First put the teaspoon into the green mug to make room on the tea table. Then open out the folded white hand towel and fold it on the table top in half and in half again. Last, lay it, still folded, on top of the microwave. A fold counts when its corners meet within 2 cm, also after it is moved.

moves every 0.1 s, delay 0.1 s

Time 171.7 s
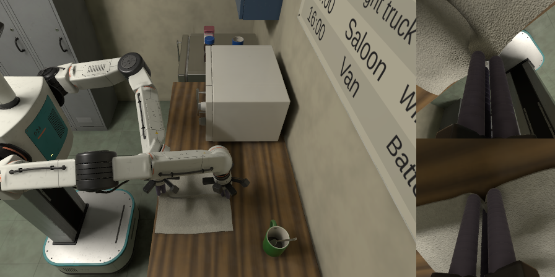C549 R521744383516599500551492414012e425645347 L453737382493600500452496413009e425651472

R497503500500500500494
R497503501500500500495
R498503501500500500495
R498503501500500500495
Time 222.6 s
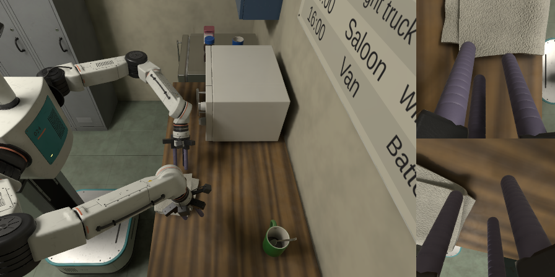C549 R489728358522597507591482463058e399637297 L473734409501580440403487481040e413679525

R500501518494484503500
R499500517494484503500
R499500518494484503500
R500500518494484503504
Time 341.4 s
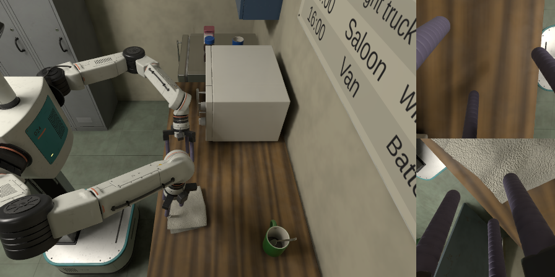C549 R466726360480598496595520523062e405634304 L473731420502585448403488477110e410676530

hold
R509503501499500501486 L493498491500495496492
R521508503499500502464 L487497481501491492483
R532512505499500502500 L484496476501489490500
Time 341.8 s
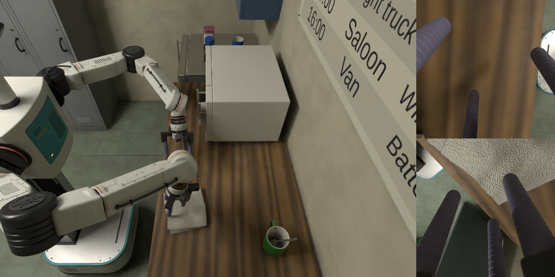C549 R471728361478597495595522523040e409636309 L471730416511585449405494470093e409674531

R537514505499500502474 L483495474500487489490
R531516504499499502500 L483495474500487489500
R522517503500499501500 L482495474500488489491
R511516501500500500500 L482495474500488489500
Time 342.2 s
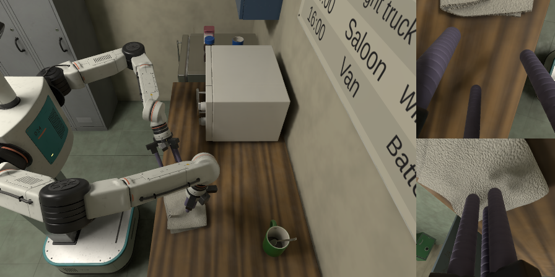C549 R485735363474596493594526523014e418643322 L464729405534582453413510452074e412669527

R503515500e504508506 L483494474500487489492e515514476
R499514500e504510503 L485495474500487489500e517518469
R499513500e502509502 L487497474500486489493e519507461
R499508500e503509502 L489498474501486489500e520501454
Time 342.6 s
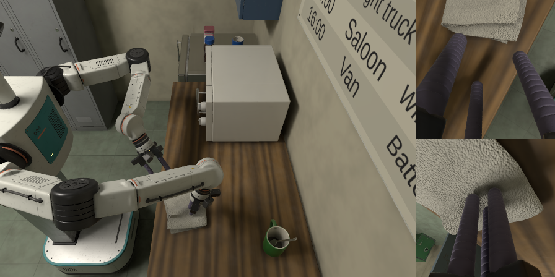C549 R486742363475597493594526523014e420647323 L457727393556574463426523436059e419672514

R499502500e503507502 L491498473501486489494e519502449
Re502505502 L494501473500487489500
L496502472500487489495
R499502500 L499502472500486488500
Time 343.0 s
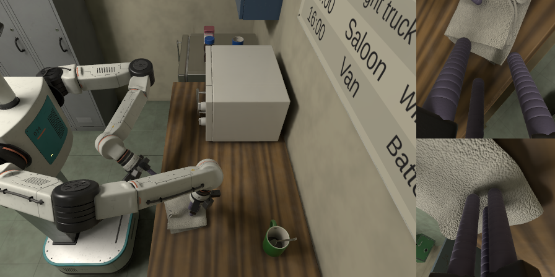C549 R486742363475597493594526523014e420647323 L455728380574563477446535424048e426673490

L500503472500486488496e504509441
L501503472500487489500e499513442
L501503473501487489496e494517442
L503505474501487489500
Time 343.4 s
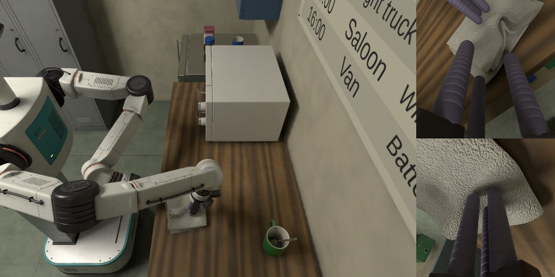C549 R486742363475597494594526523014e420647323 L455729367587549494469543415040e426678463

L505507476500489490500
L509508485500493494500
L511509495
L509506500
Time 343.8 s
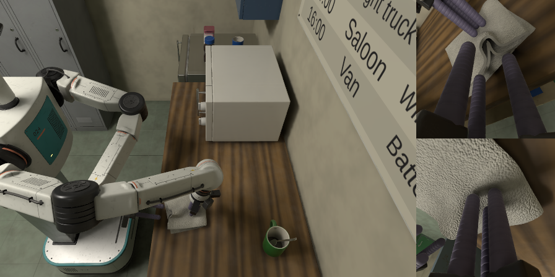C549 R486742363475597494594526523014e420647323 L459733360591541505484546413040e423682449

hold
hold
hold
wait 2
L500499503
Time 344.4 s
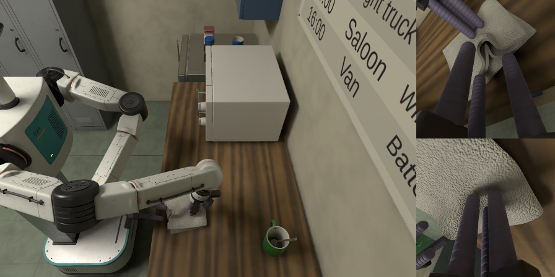C549 R486742363475597494594526523014e420647323 L460734360591541504483546413040e423682449

hold
hold
hold
L506501501
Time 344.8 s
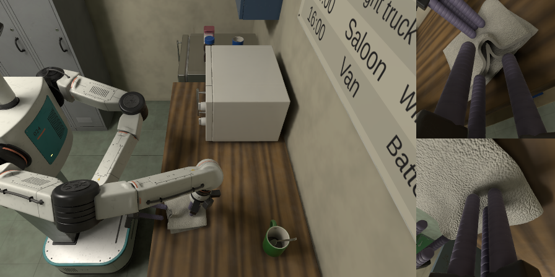C549 R486742363475597494594526523014e420647323 L460734360591541504483546413040e423682450

L513503502e501501504
L515503503
L515501503
L515499502
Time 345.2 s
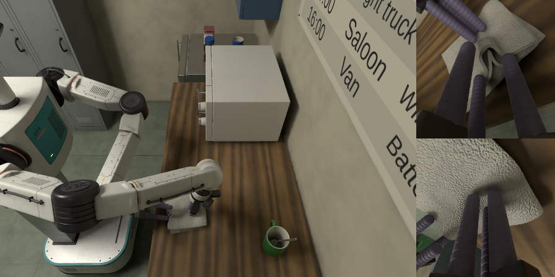C549 R486742363475597494594526523014e420647323 L467735361591541504483546413040e423681451

L515499501
L514499500
L512499499e500501500
L508499495
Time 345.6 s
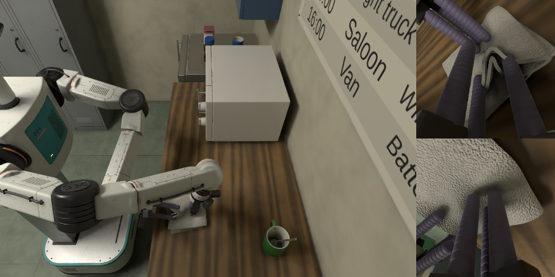C549 R486742363475597494594526523014e420647323 L473735360591541504483546413040e424680451

L505499492
L503499490
L501499491
L500499495
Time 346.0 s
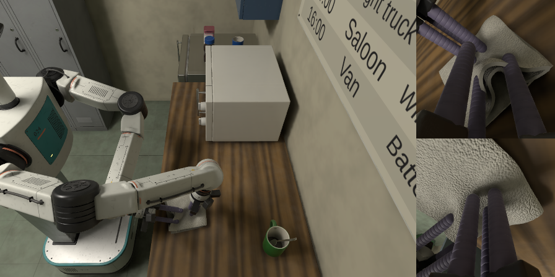C549 R486742363475597494594526523014e420647323 L475735356591541504483546413040e422680447

hold
hold
R500488498502502500500
R501476494505505499500
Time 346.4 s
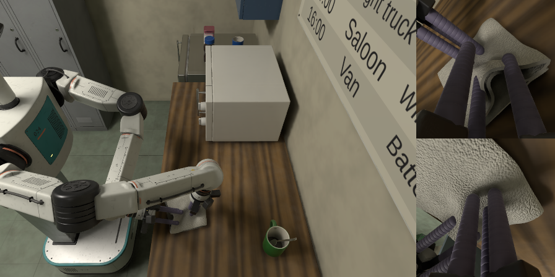C549 R486740363475597495594526522014e419647322 L476735356591541504483546413040e422680447

R499478485509509498500
R496486477512512498500
R495491473513513498500
R493496472512512498500
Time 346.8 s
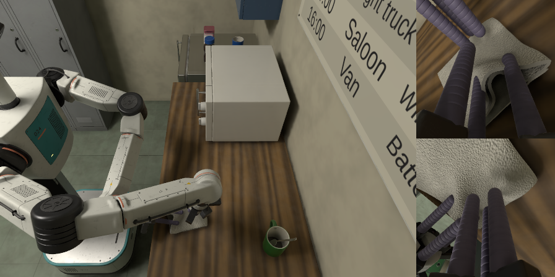C549 R486733353478596515597520510014e411647306 L475735356591541504483546413040e422680447

R488500476511511499500
R484503481510510499500
R482507490506506499500
R481510499
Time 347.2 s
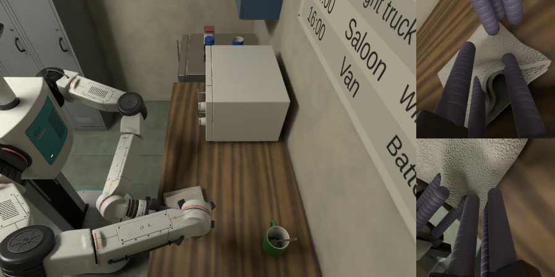C549 R480735344484594531598518499014e400651291 L475735356591541504483546413040e422680447

R487513503
R494514502
R497514502
R498512502
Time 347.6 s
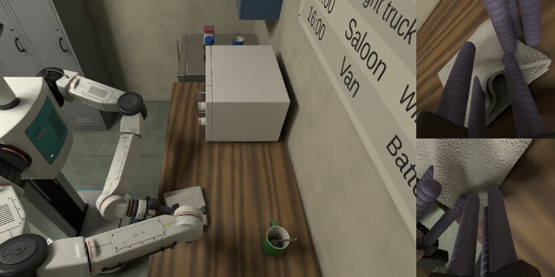C549 R476742345483594531598518499014e399654289 L476735356591541504483546413040e422680447

R498507501
hold
hold
hold
L499498506
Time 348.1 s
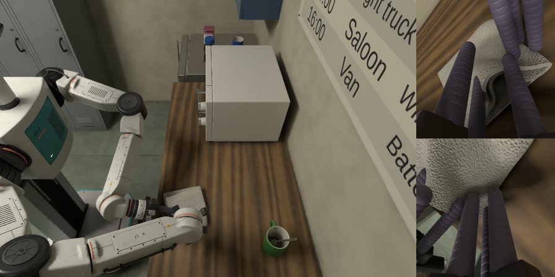C549 R476743345483593531598518499015e399654289 L475735356591541504483546413040e422680447

R498502501 L497498511
L496498514
L496498515e503503511
L496499516
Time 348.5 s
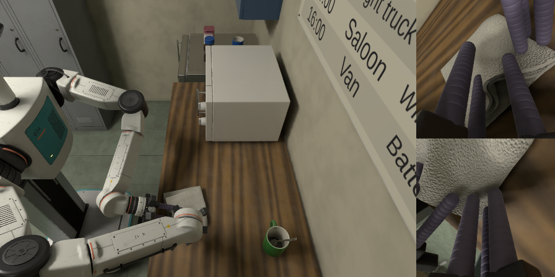C549 R476743345483593532598518499015e399654289 L474735360591541504483546413040e424679452

L496499516
L496499516
L495499516
L495499516
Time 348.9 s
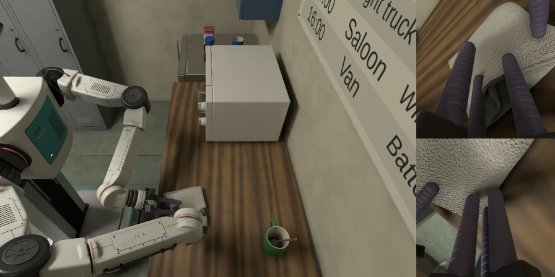C549 R476743345484593532598518499015e399654289 L473735367591541504483546413040e425679458

L496499515e502503512
L496499515
L496499513
L498499508
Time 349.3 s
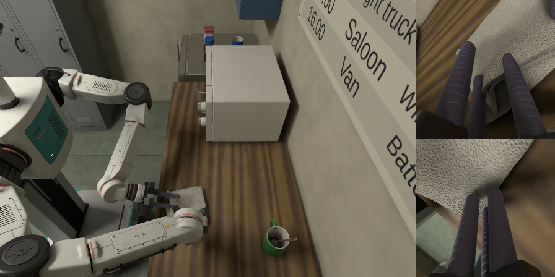C549 R476743345483593532598518499015e399654289 L471735373591541504483546413040e426679464

L498499503
hold
hold
L499499506499500499494
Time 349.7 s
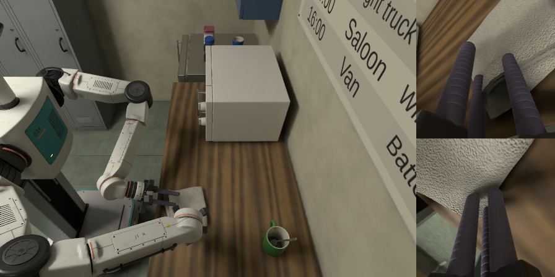C549 R476743345483593532598518499015e399654289 L471735374591541504483546413040e426679464

L498500511499500499486
L498503509
L497505503500500500481
L496505500
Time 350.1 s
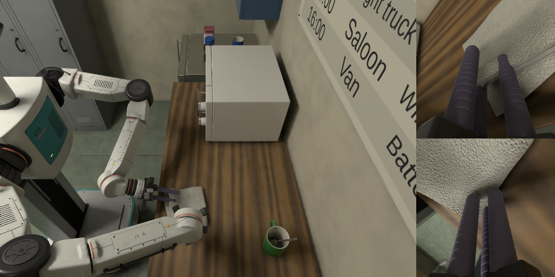C549 R476743345484593531598518499015e399654289 L470736377591540504483545412021e427679467

L497503500500499500492
L498502501
L498502501
hold
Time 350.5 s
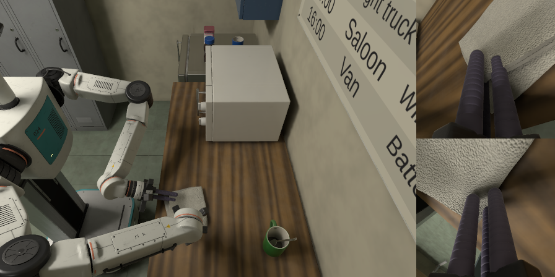C549 R476743345484593532598518499015e399654289 L470738377591540504484545412013e426680466

hold
L499499501500500500494
L499499501500500500494
L499499501500500500494
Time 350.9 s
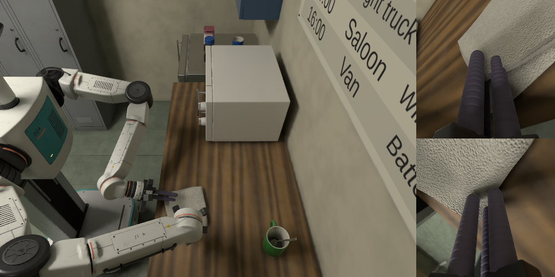C549 R476743345484593532598518499015e399654289 L469738377591540504484545412011e426680466

L499499501500500500494
L498499501500500500494
L496499500
L493499500
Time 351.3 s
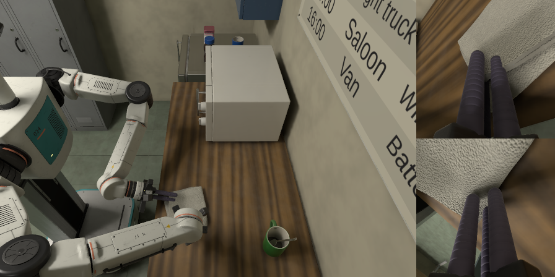C549 R476743345483593532598518499015e399654289 L469738377591540504484545412011e426680466

L492499499
L493499499e499506498
hold
hold
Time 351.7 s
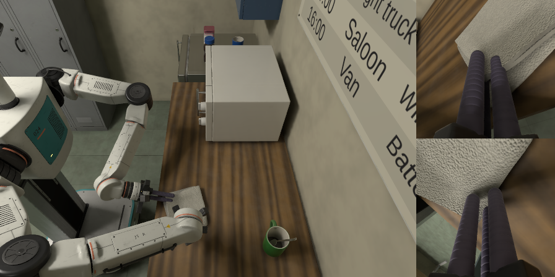C549 R476743345484593532598518499015e399654289 L466738376591540504484545412011e426682465

hold
hold
L502499502
L505499503
L506499503
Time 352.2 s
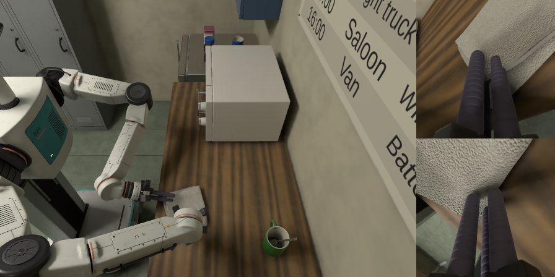C549 R476743345484593532598518499015e399654289 L468738377591540504484545412011e426681465

L506499503
hold
hold
hold
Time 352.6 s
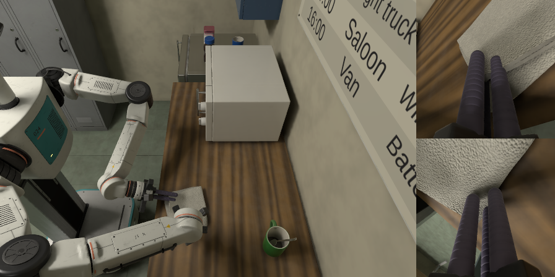C549 R476743345483593532598518499015e399654289 L470738377591540504484545412011e426680466

hold
L496498501500501500500
L492497500
L490498499
L490499498501500500500
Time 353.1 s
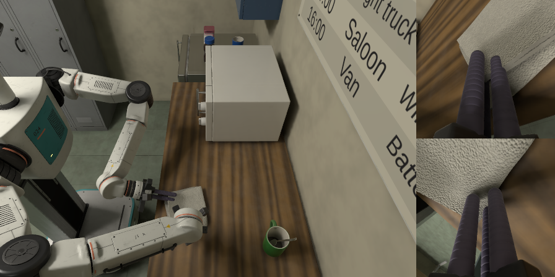C549 R476743345483593532598518499015e399654289 L468737377591540503483545412011e426680466

hold
hold
hold
hold
L499498501500500500513
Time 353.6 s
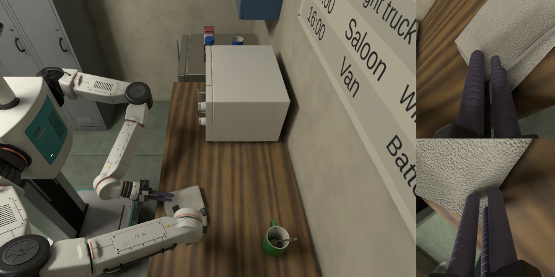C549 R476743345483593532598518499015e399654289 L466737376591540504483546413011e426680465

L499497501500500500523
L500496501
L501494501
L501494501
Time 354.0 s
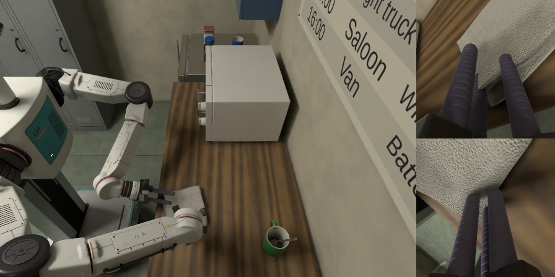C549 R476743345483593532598518499015e399654289 L466736376591540504483546413034e426680465

L500495502
L495496507e501501507
L490497512e501503511
L488497515500500500503e501502512
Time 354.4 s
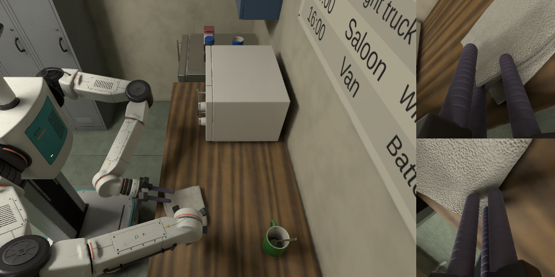C549 R476743345483593532598518499015e399655289 L465735379591541504483546413034e427680468

R499500500 L486497515e501501512
R498492499 L483497514e500503509
R498482496500499500505 L481496513501500501503e500502508
R497475490501497498500 L481494509502502504500e501496509
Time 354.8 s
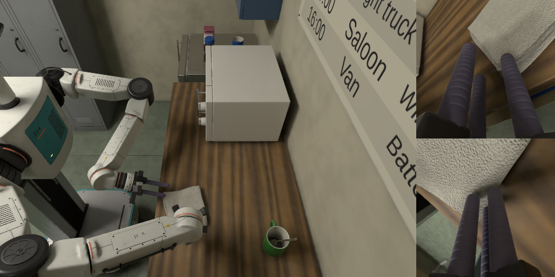C549 R476740344483593532598518499014e398653289 L458733385591542503482546413040e427680473

R496473485501494495515 L482493505502503505500e501494507
R494478479502490493500 L488494502501502503500e500497503
R493485476503488493505 L495497501501501501500
R494491478503489494500
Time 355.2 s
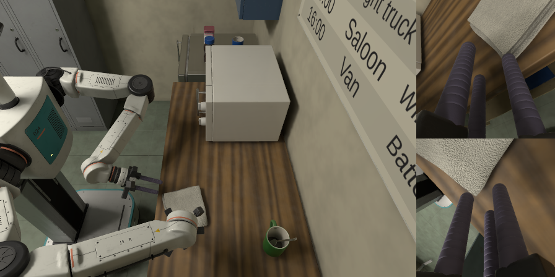C549 R474731335488594533599508513034e390650283 L453731386589546501477547415040e427678475

R496492483503492494500
R497495492501495497500
hold
R499499502500500500500
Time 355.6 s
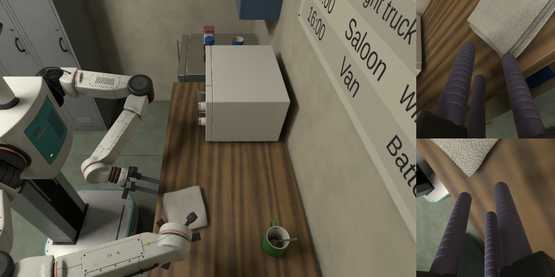C549 R473729330490593534598503522034e387651280 L453732386589546501477547415040e427678475

R499499501
hold
hold
hold
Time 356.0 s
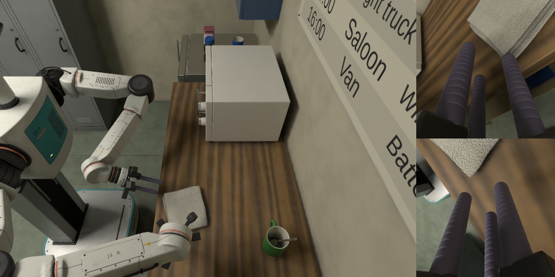C549 R473729330490593535598503521034e387651280 L453732386589546501477547415040e427678475

R499498502
hold
R499498502
hold
hold
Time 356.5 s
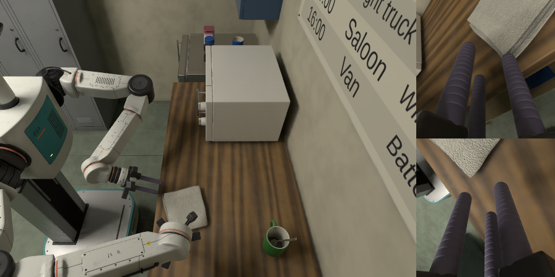C549 R473729331490593535598503521034e387651280 L453732386589546501477547415040e427678475

hold
R495498491501495496507 L500496498502504505506
R491497482503489492515 L500492495505508510513
R489496478504487491500 L499489494507510512500e501486514
R488496477504486491511 L499489494507510513507e500492513
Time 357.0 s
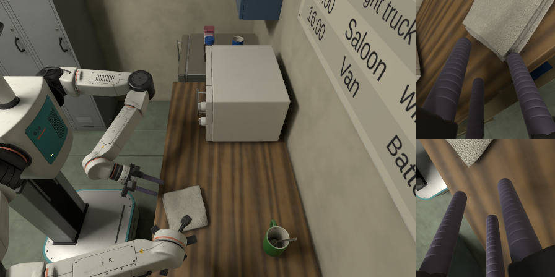C549 R470728324494593537594492534049e380653275 L453729384582557496463549421053e427673479

R488497477504486491500 L501491494506510513500
R490496477504486490507 L502494493506511513507
R489497477504486490500 L501498492507511513500
R489496477504486491506 L502499491507511513506
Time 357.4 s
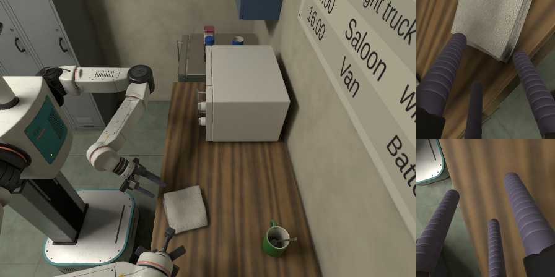C549 R466727313499590543582476552064e370657270 L454727380568573491441547434067e427670482

R490497479503487492500 L502501490506511513500e500506499
R491497483503489493500 L503504491506511513507e500510495
R495497492502494496500 L503505491506510512500
R498498499 L502505490506510512506
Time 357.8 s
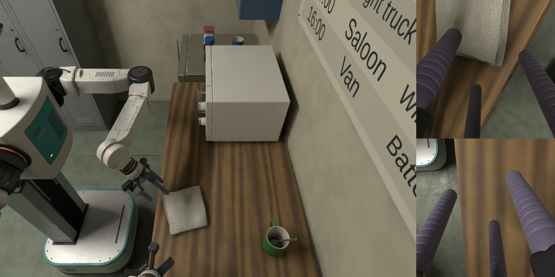C549 R463726305501588547570465563070e364660267 L456728376550586489423539450080e427672481

L502505490507511513500
L502505490507511513507e500506482
L502504490506510512500e499509482
Re503499501 L503504491506510512507e499507478
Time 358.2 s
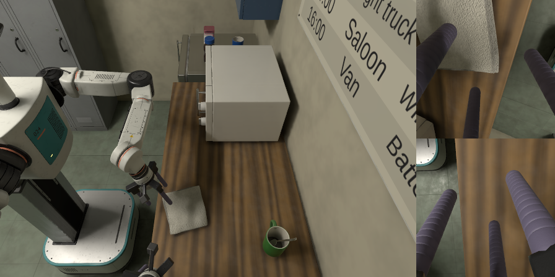C549 R463726305501588547570466563070e364659267 L457731371531595492409526467093e427674474

L503504491506511513500e498505476
L502505491506511512505e498504471
L501502492506509511500e496502473
L501502494505508509500
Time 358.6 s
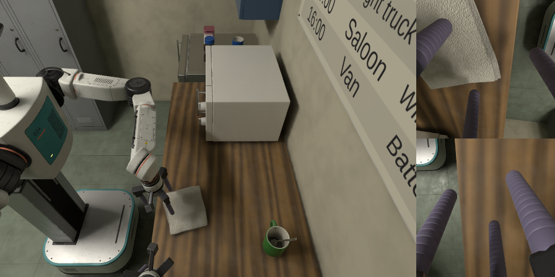C549 R463727305501588547570466563070e364660267 L459734366510599498402510484105e426675463

L500500497502505505500
hold
R499498501
hold
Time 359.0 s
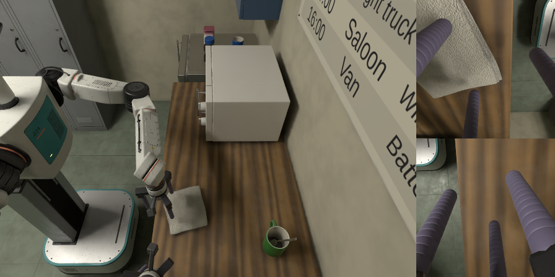C549 R463726306501588547570466563070e364660267 L459734365506600500401506489105e426675460

L500500501
L500507501
L500515501501499499500
L500517501
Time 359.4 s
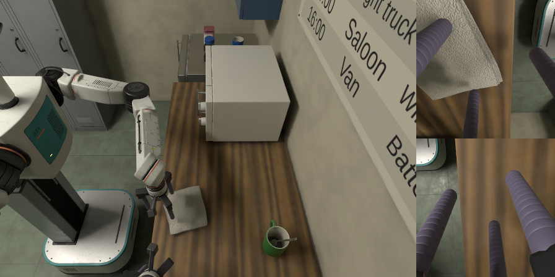C549 R463726305501588547570466563070e364660267 L459737365506600501401506488105e426677459

L499515501e498514497
L498513501
L498510501
L494505500
